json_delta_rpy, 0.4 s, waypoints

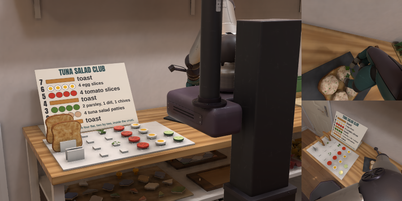R 691 -277 78, 0 0 -100, 80 -60 0, 18, tips 15 24 124, 15 68 125, 7 45 62, -10 43 56, -22 42 51. Base. Camera -831 708 529, 87 -44 -24, -45 -89 -1

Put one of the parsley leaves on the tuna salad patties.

{"arm": {"position": {"x": 3.9, "y": -5.0, "z": -2.0}, "rotation": {"roll": -0.5, "pitch": -0.2, "yaw": 0.6}, "grip": 0.03, "thumb": {"thumb_x": 0.5, "thumb_y": 10.9, "thumb_z": -2.5}, "index": {"index_x": 1.8, "index_y": -10.9, "index_z": -2.6}, "middle": {"middle_x": 0.0, "middle_y": -0.8, "middle_z": 0.6}, "ring": {"ring_x": 0.3, "ring_y": -0.5, "ring_z": 0.0}, "little": {"little_x": 0.7, "little_y": -0.9, "little_z": -0.3}}, "base": {"forward": 0.0, "left": 0.2, "turn_left": 0.0}}
